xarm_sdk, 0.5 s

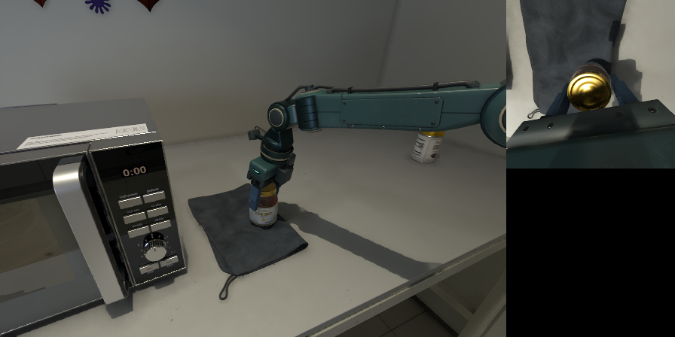R 543 249 74, 19 8 -98, 42 -91 0, 69. Camera 104 465 406, 82 -35 -46, -39 -92 0
arm.set_servo_cartesian([543.0, 249.3, 73.5, 179.7, -12.2, 25.0])
arm.set_gripper_position(532)

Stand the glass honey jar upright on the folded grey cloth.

arm.set_servo_cartesian([543.7, 252.7, 87.2, 179.7, -12.1, 25.5])
arm.set_gripper_position(454)
